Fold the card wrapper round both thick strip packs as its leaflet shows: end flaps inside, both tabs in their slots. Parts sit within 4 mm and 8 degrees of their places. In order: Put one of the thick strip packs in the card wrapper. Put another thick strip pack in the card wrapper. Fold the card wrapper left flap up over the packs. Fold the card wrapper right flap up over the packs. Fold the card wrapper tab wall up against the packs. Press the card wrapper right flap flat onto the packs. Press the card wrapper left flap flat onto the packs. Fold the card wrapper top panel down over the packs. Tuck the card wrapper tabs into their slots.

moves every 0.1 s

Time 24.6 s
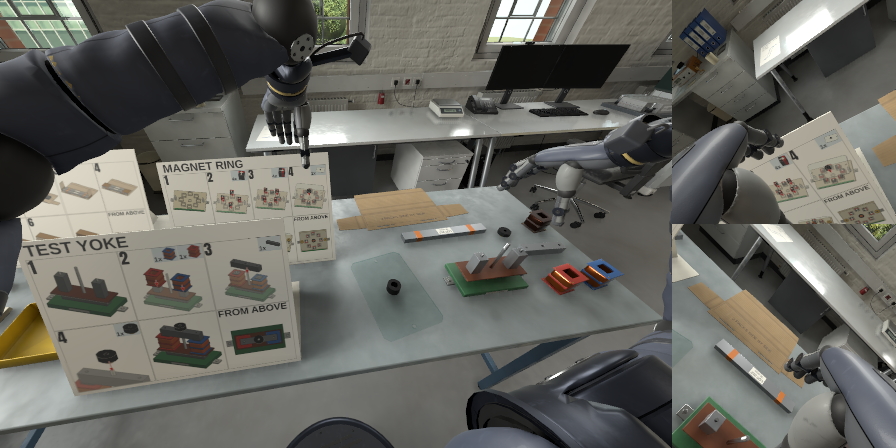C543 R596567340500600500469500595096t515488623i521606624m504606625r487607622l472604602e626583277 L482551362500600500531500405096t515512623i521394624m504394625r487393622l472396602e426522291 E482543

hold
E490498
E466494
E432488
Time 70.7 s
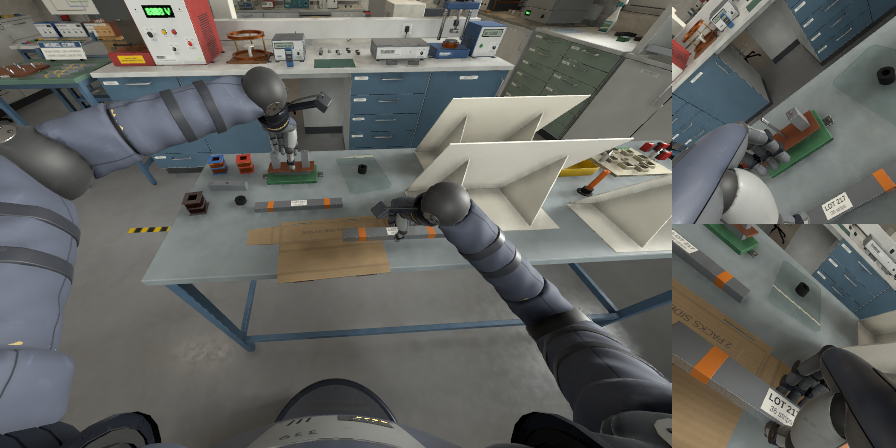C549 R537614344500600500492500600024t515527624i520566626m504566625r487566622l473562609e598606282 L472584383500600499509499400054t515487624i521419625m504418625r488418622l472416609e408541309 E500549

R463500505
R463501506
R463501507
R465501507501499500500
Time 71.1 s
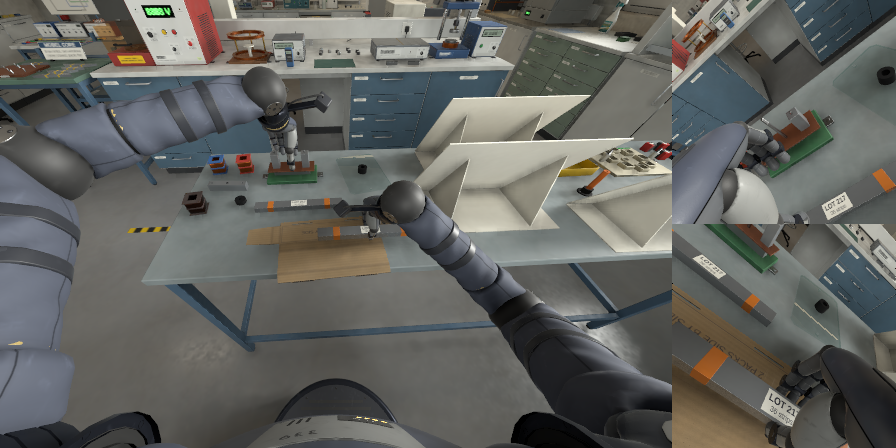C549 R520616347500600499491501600024t515527624i520566626m504566625r487566622l473562609e585608290 L472584383500600499509499400054t515487624i521419625m504418625r488418622l472416609e408541309 E500549

R468502507
R470502507
R473500507
R475500507e482495509
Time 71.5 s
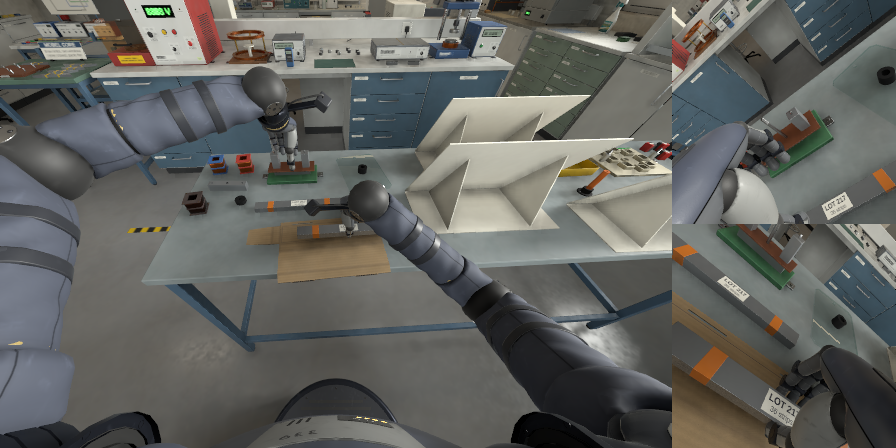C549 R507618351500600500490500599024t515527624i520566626m504566625r487567622l473562609e573608294 L472584383500600499509499400054t515487624i521419625m504418625r488418622l472416609e409541309 E500549

R477500507500499500500e489490512
R479499506e493487514
R481498504e493486513
R486497503e495488510
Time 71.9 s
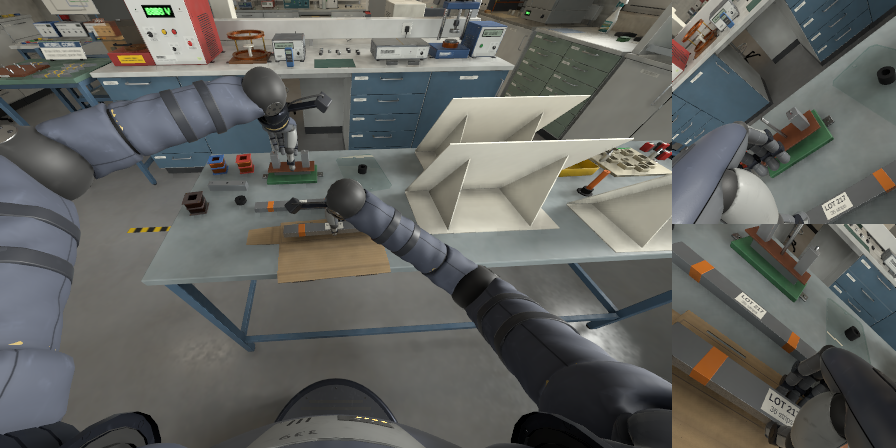C549 R497620354500600499489501599024t515527624i520566626m504566625r487567622l473562609e569603299 L472585383500600499509499400054t515487624i521419625m504418625r488418622l472416609e409541309 E500549

R493496501e499494505
Re500498502
hold
hold
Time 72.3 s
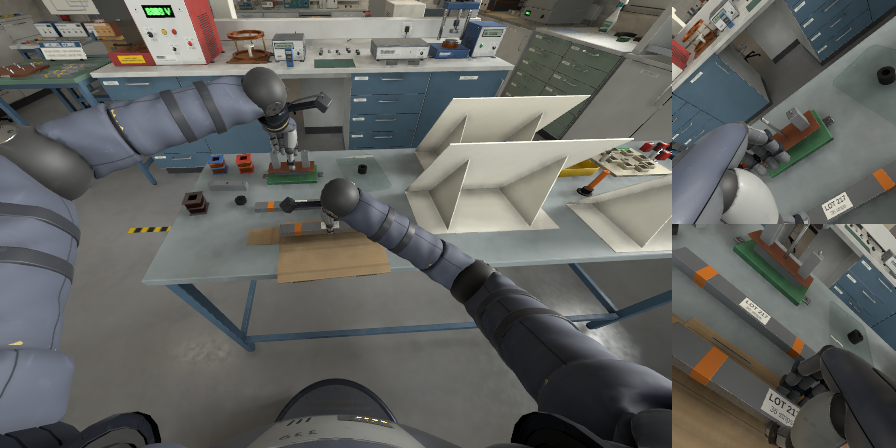C549 R496620354500600500489500599024t515527624i520566626m504566625r487567622l473562609e568602301 L472585383500600499509499400054t515487624i521419625m504418625r488418622l472416609e409541309 E500549

hold
hold
R501496498
hold
hold
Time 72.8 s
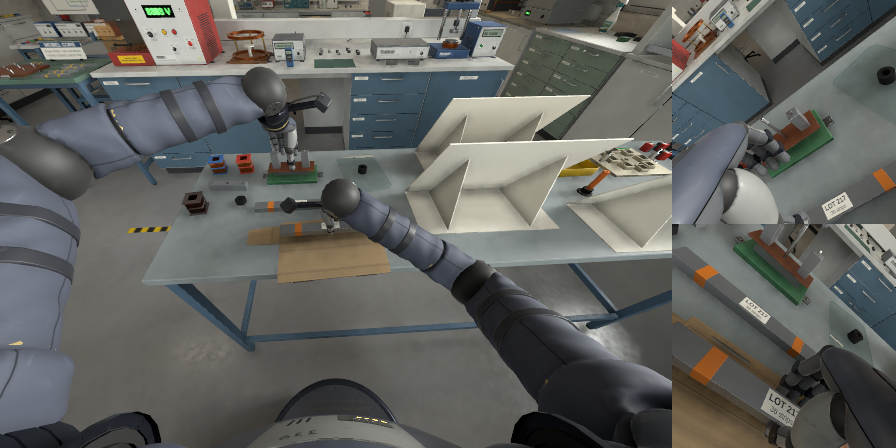C549 R496620354500600500489500599024t515527624i520566626m504566625r487567622l473562609e568602301 L472584383500600499509499400054t515487624i521419625m504418625r488418622l472416609e409541309 E500549

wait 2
R499497499
R499499499
R499500498
R499500498500499499500
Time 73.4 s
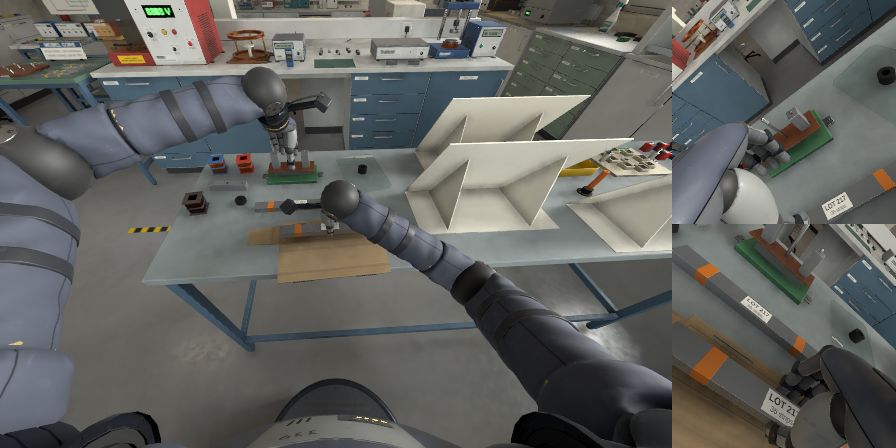C549 R496621354500600500489500599024t515527624i520566626m504566625r487567622l473562609e568602300 L472585383500600499509499400054t515487624i521419625m504418625r488418622l472416609e409541309 E500549

R499499498
R499499499t500529489m501490496r499497499
R500500499
R500500498
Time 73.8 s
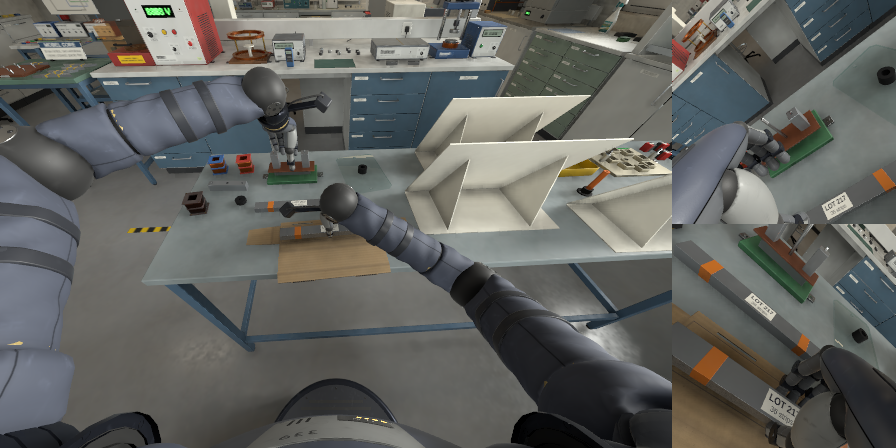C549 R495623354501600499488501599024t515527624i520566626m504567625r486567622l473562609e568603300 L472585383500600499509499400054t515487624i521419625m504418625r488418622l472416609e409541309 E500549

R501500498
R500500499
R500500499
R500499499
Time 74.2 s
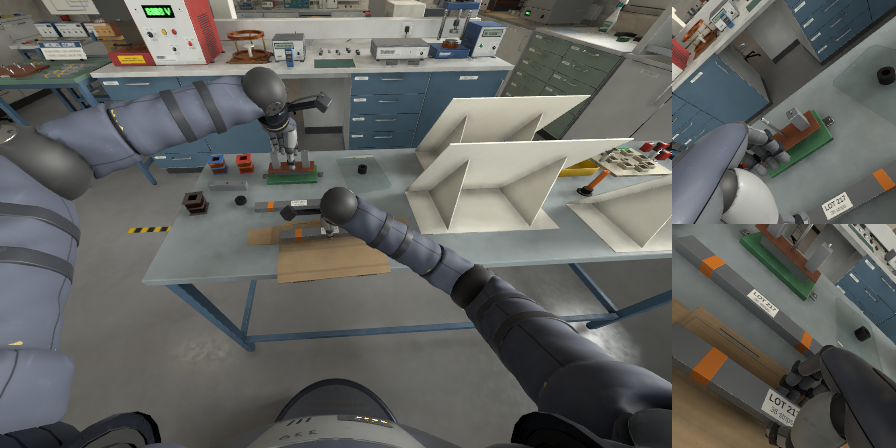C549 R495625354501600499488501599024t514527624i520566626m504567625r486567622l473562609e568604299 L472585383500600499509499400054t515487624i521419625m504418625r488418622l472416609e409541309 E500549

R500499500
hold
hold
hold
R500496500
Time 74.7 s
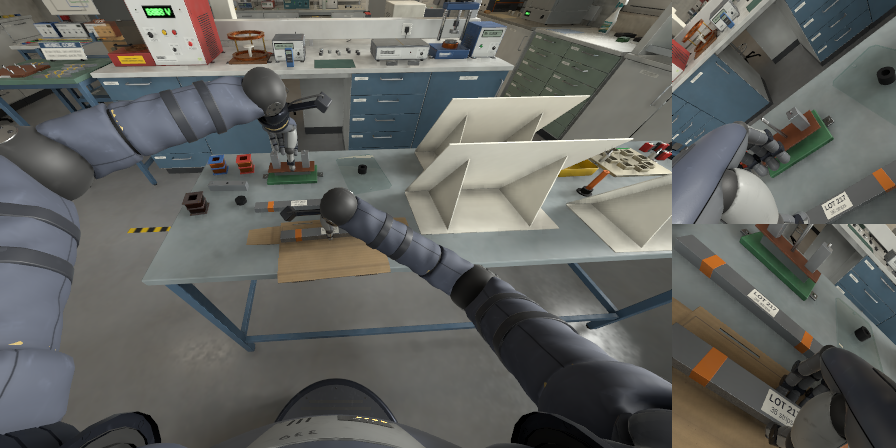C549 R495625354501600500488500599024t514527624i520566626m504566625r486567622l473562609e568604299 L472584383500600500509500400054t515487624i521419625m504418625r488418622l472416609e409541310 E500549

hold
hold
hold
R500496499
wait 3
R500500499t501522493i500487496m500493497r501498500
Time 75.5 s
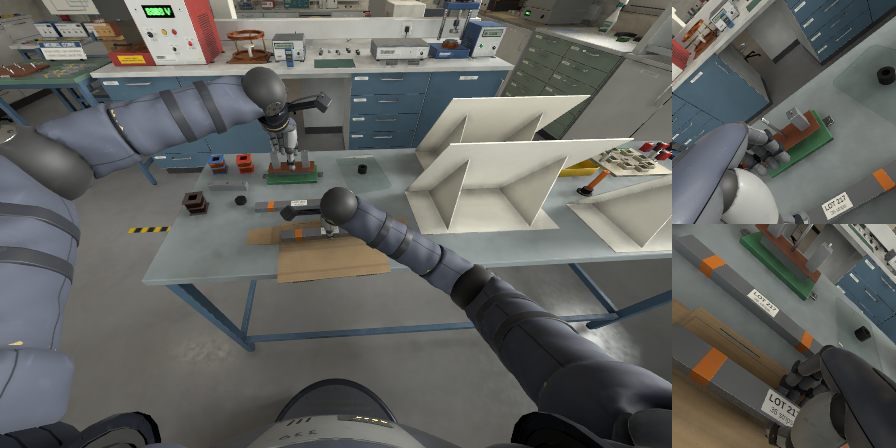C549 R495625354501600499488501599024t514527624i520566626m504566625r486567622l473562609e568604299 L472584383500600499509499400054t515487624i521419625m504418625r488418622l472416609e409541309 E500549

R500501499t500506499i500496499m500498499r500499500
R501502498t500499500i500501500m500501500r500501500l500501500
Rt500498500i500502500m500502500r500502500l500503500
Rt500497500i500503500m500503500r500504500l500504500
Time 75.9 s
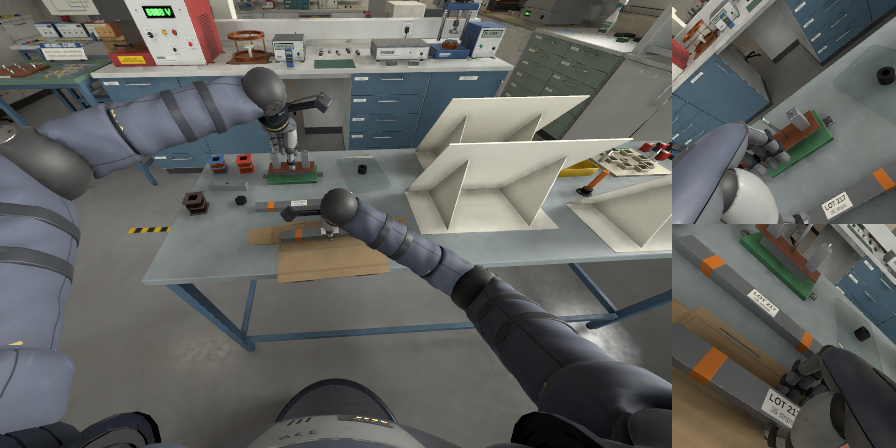C549 R495625354501600500488500599028t515525624i521568626m504568625r486568622l473563609e569604299 L472584383500600500509500400054t515487624i521419625m504418625r488418622l472416609e409541310 E500549

R500502499500500500500t500495500i500504500m500504500r500505500l500506500
Rt500490500i500512499m500512500r500510500l500515500
Ri500513499m500508500r501508500l500512500
Rt500495500i500512499l500510500
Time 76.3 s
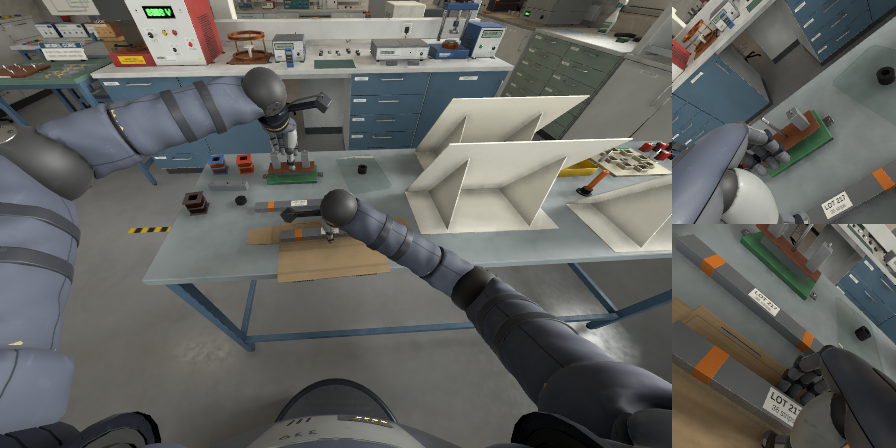C549 R495626354500600500488500599046t515516624i521578625m504578625r486577622l473577609e569604299 L472584383500600500509500400054t515487624i521419625m504418625r488418622l472416609e409541310 E500549

hold
Ri500499500
Rt501500500i500496501
R501500500m500501500
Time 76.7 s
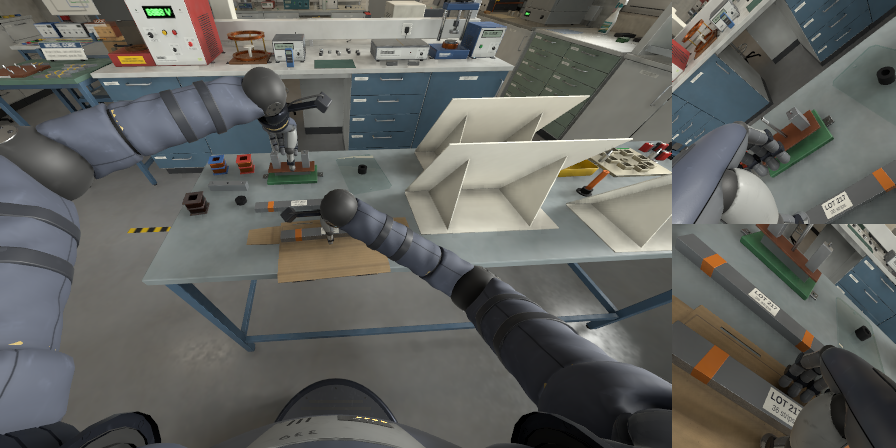C549 R495626354501600500488500599050t515515624i521582625m504578625r487579622l473581609e569604299 L472584383500600500509500400054t515487624i521419625m504418625r488418622l472416609e409541310 E500549

hold
Ri500498500
Ri500498500
Ri500497500
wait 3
Ri501498500
hold
hold
R500492499
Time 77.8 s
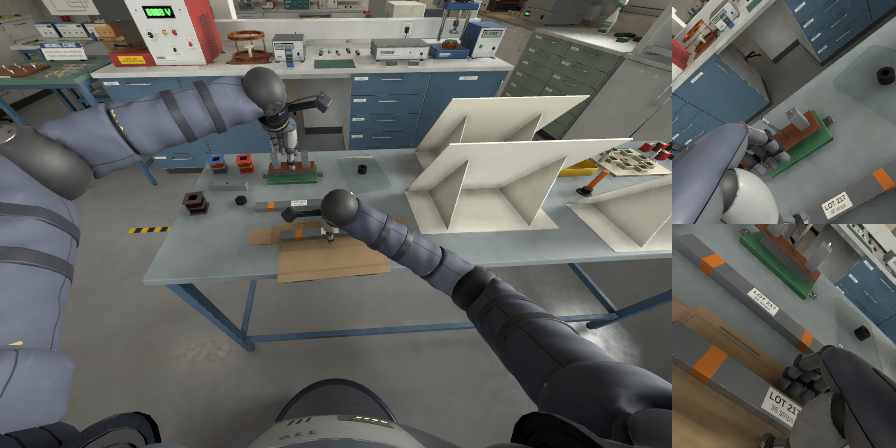C549 R496626354501600500488500599048t515515624i522578626m504579625r487579622l473581609e569604299 L472584383500600500509500400054t515487624i521419625m504418625r488418622l472416609e408541310 E500549

R500483499
R502479500500501501500i499500500
R506482501i499501500e507487509
R515486502e519483508
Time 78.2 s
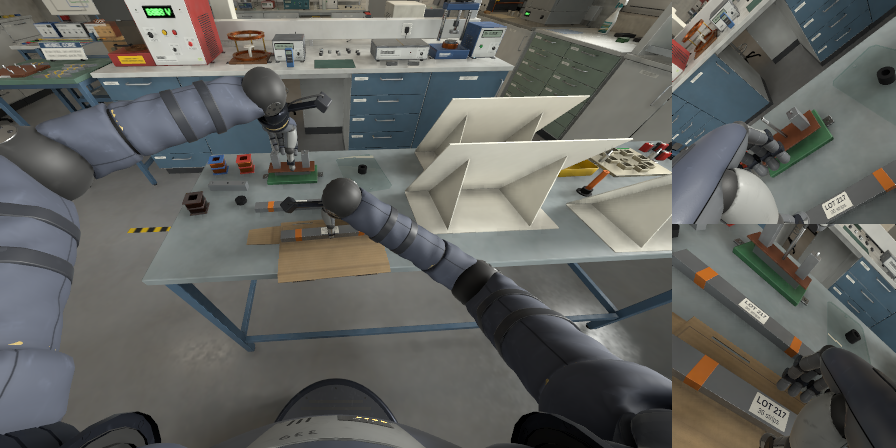C549 R496619354500600500489500599048t515515624i521577626m504579625r487579622l473581609e570601302 L472584383500600500509500400054t515487624i521419625m504418625r488418622l472416609e409541310 E500549

R525489502i500501500e524488502
R534492501
R540493500 L500501499
R539495500 L501505499
